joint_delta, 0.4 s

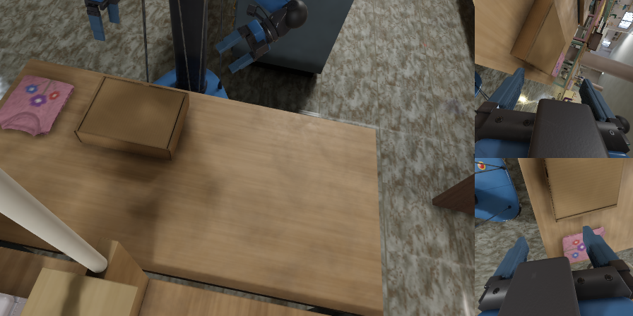R joints -23 -2 125 -5 -113 -69, 406 -96 242, 19 0 -98, 98 0 19, 92. L joints 44 -9 106 64 -101 2, 411 260 221, 52 -73 -45, 26 -37 89, 94. Torso joints 842. Base. Camera 1125 348 901, -50 0 -87, -17 98 10

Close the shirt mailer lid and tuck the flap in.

done
